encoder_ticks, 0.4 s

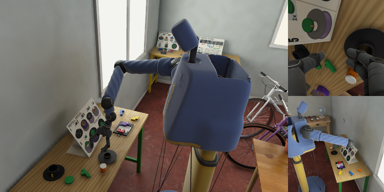R joints 74 35 -105 120 -52 -40 -27, 629 -4 100, 34 28 -90, -92 -9 -38, 56, tips 0 -40 177, 15 39 178, -15 38 178. Torso joints 886. Base. Camera 271 1143 1230, 3 -86 -50, -100 -6 5
2890,2443,857,3418,1455,1591,1743,56,0,-40,177,15,39,178,-15,38,178,886,0,0,2048

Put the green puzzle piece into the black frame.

2956,2265,854,3270,1283,1771,1686,57,0,-40,177,15,39,178,-15,39,178,887,0,0,2048
